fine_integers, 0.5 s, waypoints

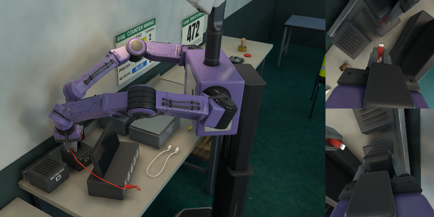R 647 -10 158, 14 16 -98, 75 -66 0, 65. L 631 108 175, 0 -29 -96, -100 -1 0, 16. Base. Camera 362 1162 992, -8 -85 -52, -100 9 1
64722,-961,15779,-27684,-12533,-3045,6454,63077,10765,17510,20695,-20557,3116,1596,0,0,0

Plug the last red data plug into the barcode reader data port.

63661,-1721,16144,-30133,-6439,-3220,5441,62959,10781,17594,20700,-20565,3130,0,-43,0,-13
